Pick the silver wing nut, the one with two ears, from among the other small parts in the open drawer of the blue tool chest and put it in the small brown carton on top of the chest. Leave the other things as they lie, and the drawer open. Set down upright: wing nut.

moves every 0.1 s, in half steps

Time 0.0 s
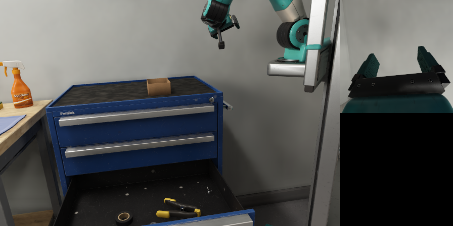C517 R565499553549531582415538536094e572431495

hold
R492508494499498504500
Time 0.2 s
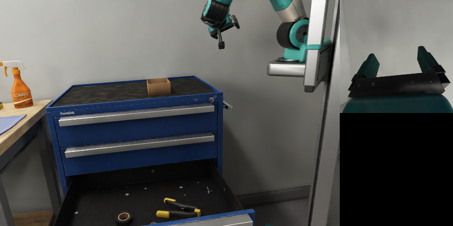C517 R565500553549531582415538536094e572431495

R480522483498496513500
R466540468495494524500
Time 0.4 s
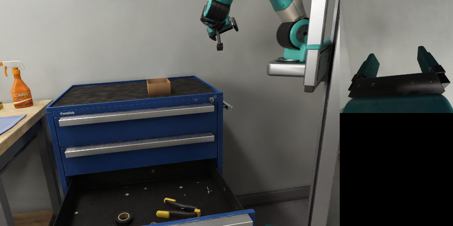C517 R562503551545535582412533534094e572431494

R454554455491492534500
R450562442489494541500
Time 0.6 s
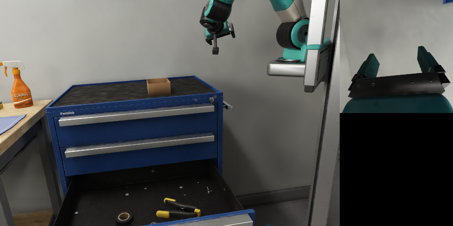C517 R557509545537543582407522530094e572431492

R449566432486496544500
R453566424484500544500
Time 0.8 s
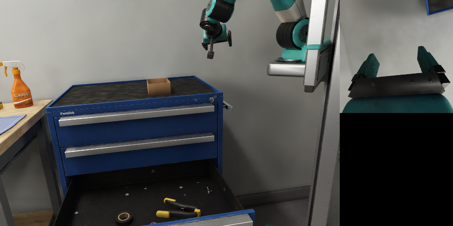C517 R551516538529553580405508529094e573431489

R457564419484506544500
R463560417483510542500
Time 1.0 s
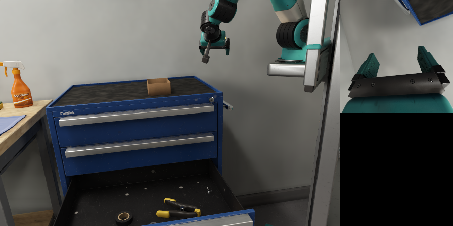C517 R547523529522561576405495532094e573431486

R468558413481514541500
R474554412480518539500
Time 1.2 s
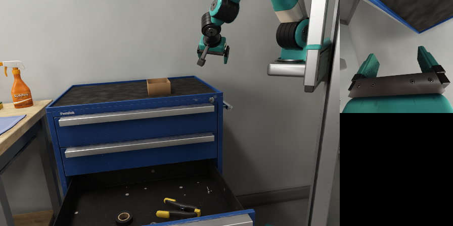C517 R544529520516569571409483537094e573432483

R479550414482522539500
R483548415483526536500
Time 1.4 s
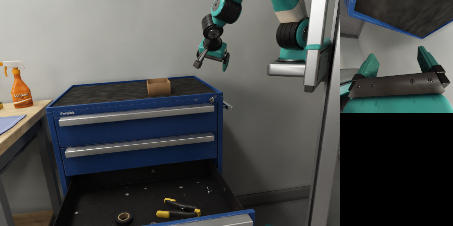C517 R542534510512575565416473546094e573432480

R488546416483530534500
R490542422484532532500
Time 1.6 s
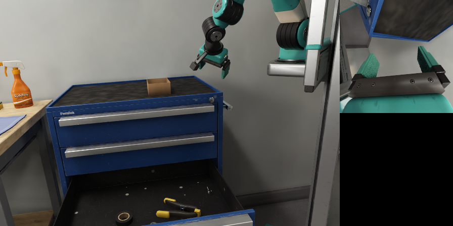C517 R541539502509580560425466557094e573433477

R493540425486534529500
R494538431487536527500
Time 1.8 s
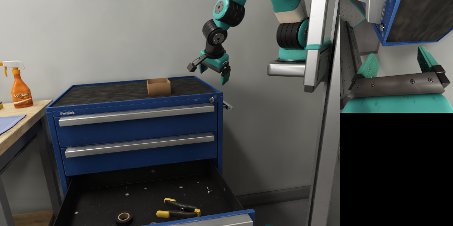C517 R540543494508583555437462567094e572435474

R495538435487538527500
R495536439489538526500
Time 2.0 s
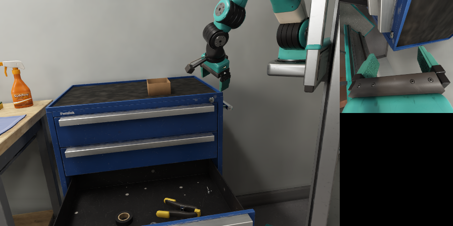C517 R540547487507586550451459577094e571436472

R496536443490540524500
R494534445492540521500
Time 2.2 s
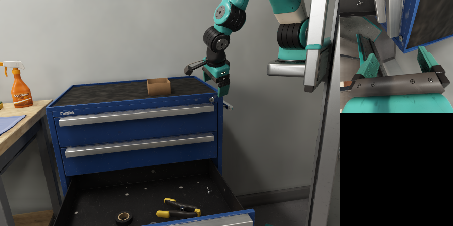C517 R539551481507588547466458584094e570438469

R494534452494540521500
R495534454495542520500
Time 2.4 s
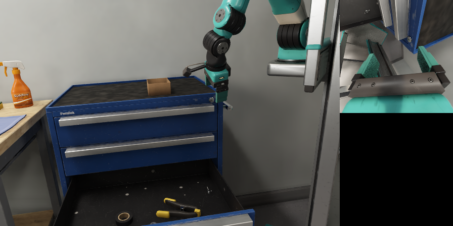C517 R539554476507590544483458589094e568440466

R494536458495542520500
R493536460495542520500
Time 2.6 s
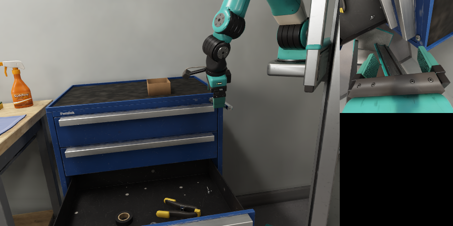C517 R538558472507591542500458591094e566443464

R491536463497542520500
R490538465497544520500
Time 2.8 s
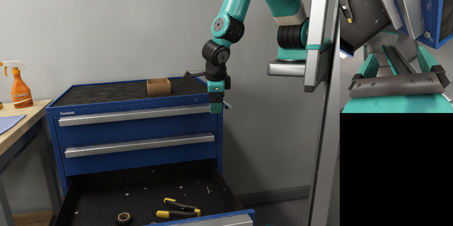C517 R537562468507591540517459590094e565446461

R491540469499542517466
R489542470499544517500
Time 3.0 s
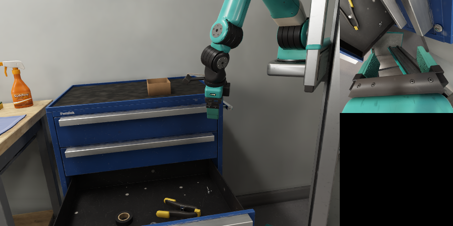C517 R536567464507592538534461586080e562450459

R490542472499542517500
R489544476499542519500
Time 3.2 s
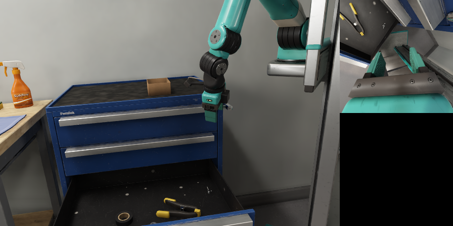C517 R535571461507593537549464579060e560453457

R487544477501544518500
R487548479501544516500
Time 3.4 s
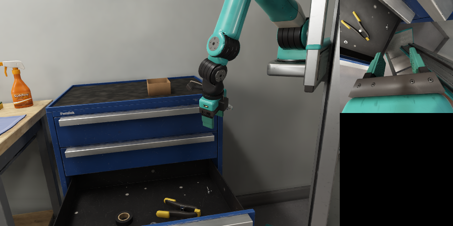C517 R533576459507593536564468570060e558458455

R488550481501542516500
R487550485501542518500
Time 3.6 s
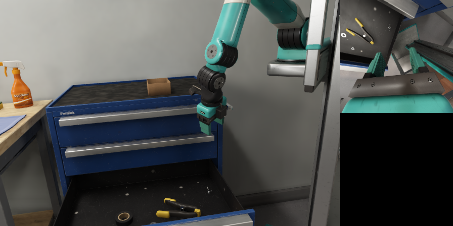C517 R532582457507593536576472559060e556462453

R487552485503544518500
R488556487503544516500
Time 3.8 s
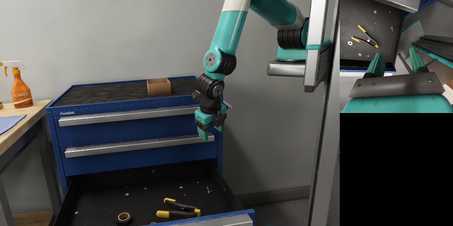C517 R531587456507593536586476545060e554467451

R488558489501544518500
R490556493501540518500
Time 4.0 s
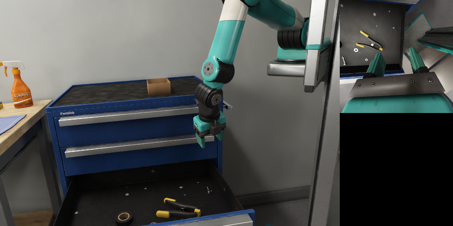C517 R530593455507593535594482530060e552473449

R491554492503536516500
R494544495501530512500
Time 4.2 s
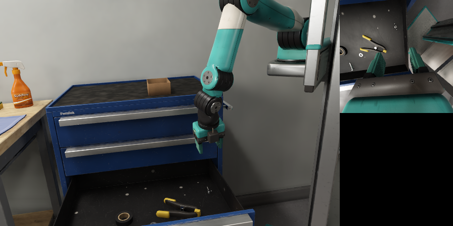C517 R529599454506593535597486518060e550479448

R498530499500522508500
R498518499500514506500
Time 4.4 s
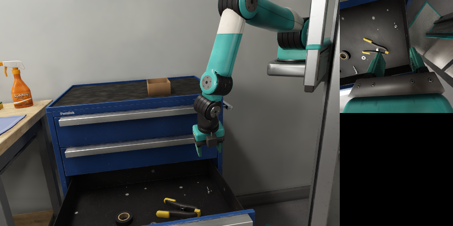C517 R529602454507593535599489511060e550482448

R498510499
hold
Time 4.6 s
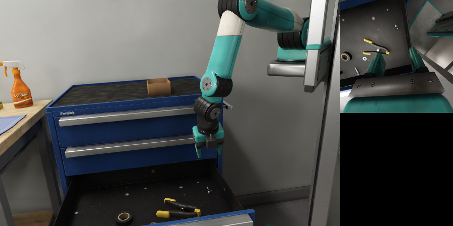C517 R528603454506594535599490509060e549483447

R500500500
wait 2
R501520510500500500472
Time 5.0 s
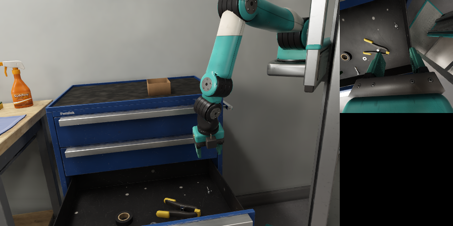C517 R528603454506594535599490510060e549483447

R502544520
R505568532
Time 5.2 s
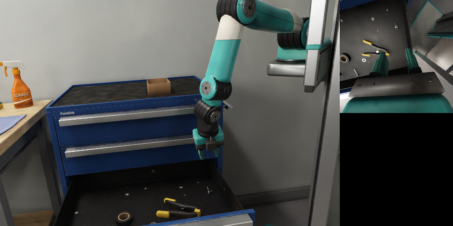C517 R528607456506594535599490509033e548487448

R507584540
R507596544500498500500
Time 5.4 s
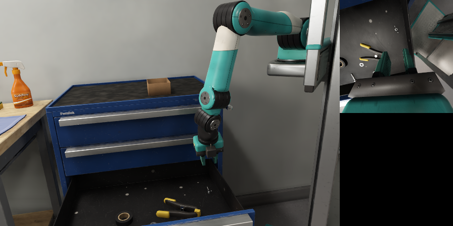C517 R529616460506593535599490509032e545494449

R505596546
R504590543
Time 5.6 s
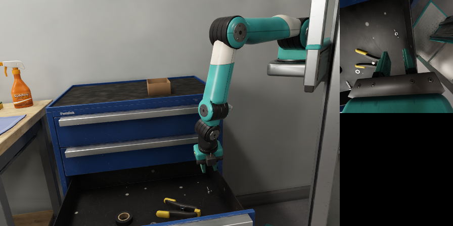C517 R530626465506593535599490510032e543504451

R506584540500500500500
R504562528
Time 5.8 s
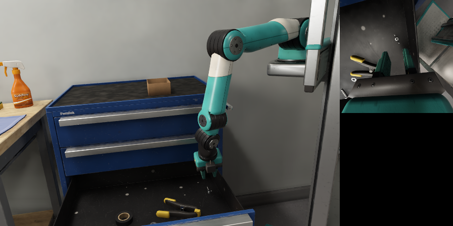C517 R530636469506593535599489510032e542513454

R504540520
R500520508
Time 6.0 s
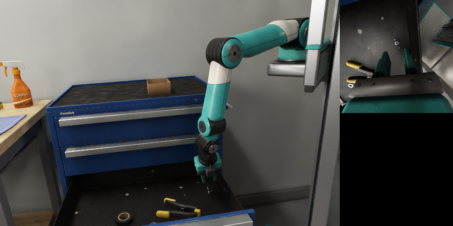C517 R530640471506593535599490510032e542517455

R501510504
hold
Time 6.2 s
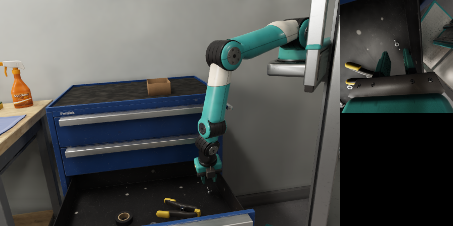C517 R530642472506593535599490510032e542519456

R501500502
hold
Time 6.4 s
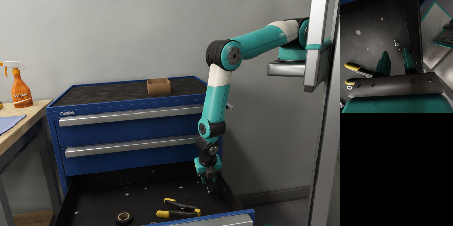C517 R531642472506593535599490510032e542519456

hold
hold
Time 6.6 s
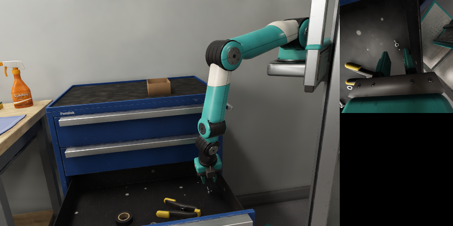C517 R531642472506593535599490510032e541519456

R500514506
R500530513
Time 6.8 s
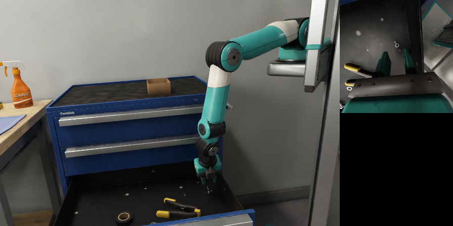C517 R531644473506593535599490510032e541520456

R499546519
R497550520500498500500
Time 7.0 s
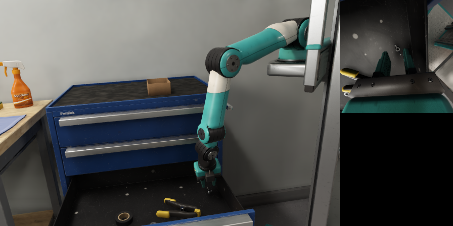C517 R530649475506593535599489510032e542524458

R499546519
R501538516
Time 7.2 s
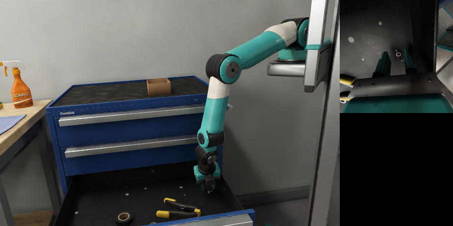C517 R530653477506593535599489511032e542530460

R501526510
R502520506
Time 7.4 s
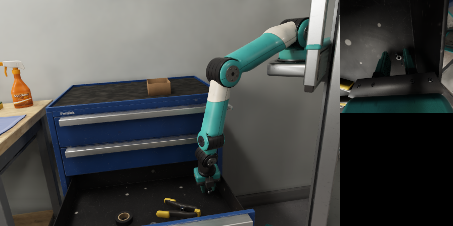C517 R530656478506593535599489511032e542533461

R501512504
R501506504
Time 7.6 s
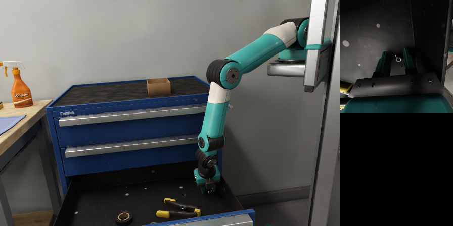C517 R531657478506593535599489511032e543535461

hold
hold
R500500500500500500475
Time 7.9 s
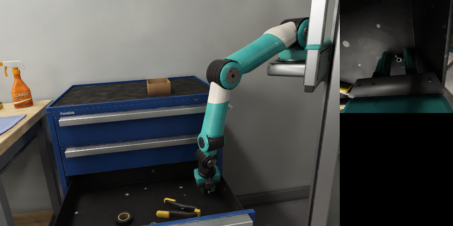C517 R531657478506593535599489511032e543535462

hold
hold
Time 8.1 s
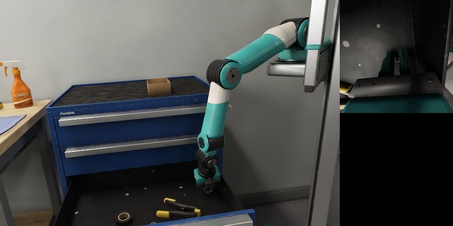C517 R530657478506593535599489511013e543535462

hold
R499492496
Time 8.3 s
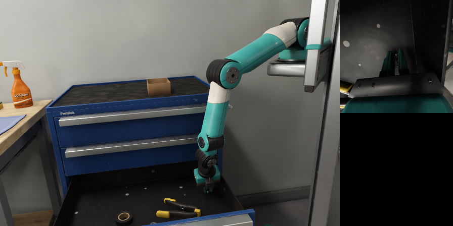C517 R530657478506593535599489511012e543534462

R499472488
R496448480500500500495
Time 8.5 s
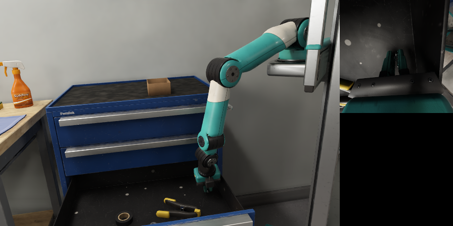C517 R530655477506593535599490511012e542532461

R497432474
R497434474
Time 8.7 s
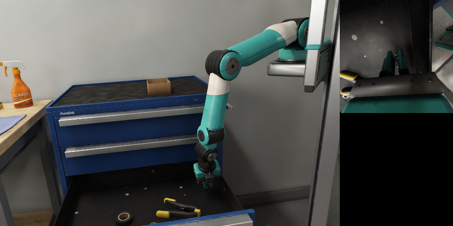C517 R530647474506593535599490511012e541525458

R496448480
R497468490
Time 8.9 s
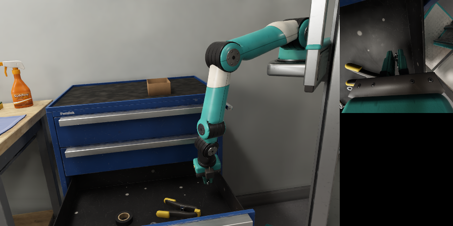C517 R529642472506593535599490511012e541519456

R499486496
hold
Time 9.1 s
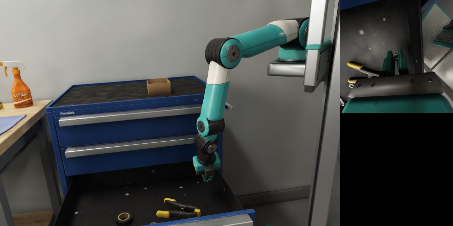C517 R529640472506593535599490511012e541517456

hold
R496478493500498500500
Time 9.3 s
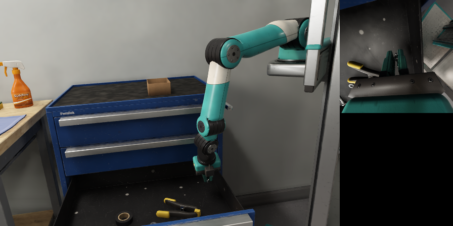C517 R529640472506593535599489511012e541517456

R494454487500496500500
R488428481500488500500
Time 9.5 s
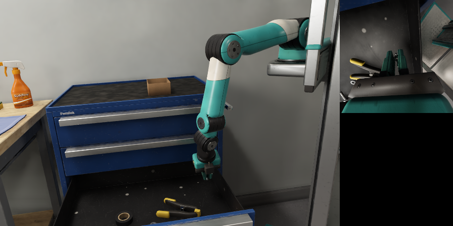C517 R529635470505593535599490512012e541512455

R485412477501480498500
R483398472501472496500
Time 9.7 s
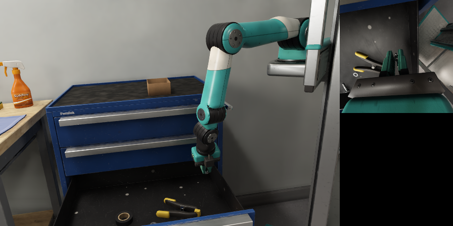C517 R527626468503593536597489519012e542503453

R483398472501468496500
R483398472501464496500
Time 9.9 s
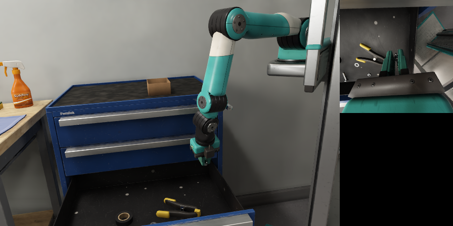C517 R525615465501593536594488531012e544493452

R483398472501462496500
R484404475499462496500
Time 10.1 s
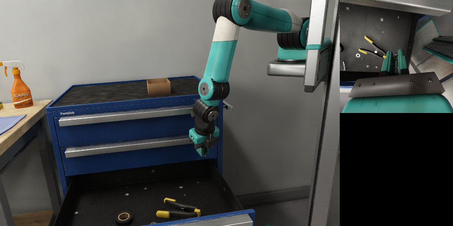C517 R524604462497593536589486544012e547483451

R483404476499460498500
R483412478500462500500
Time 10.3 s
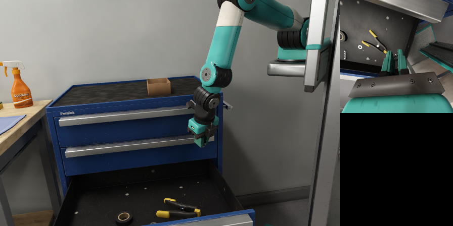C517 R522594459492594534581486557012e550474451

R484416475501462502500
R484418475499462502500
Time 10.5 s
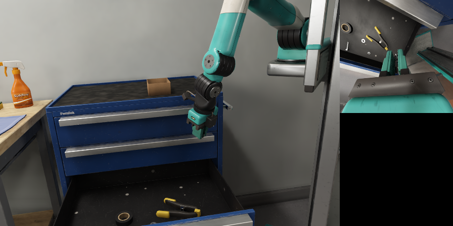C517 R520585457487594533573487567012e554467452

R483416478497462505500
R482416482495462506500
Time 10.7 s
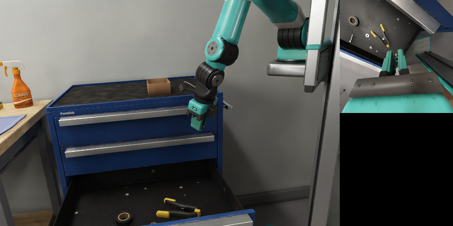C517 R518576454481594530563488577012e558459453

R479414485495462506500
R475412493493462506500
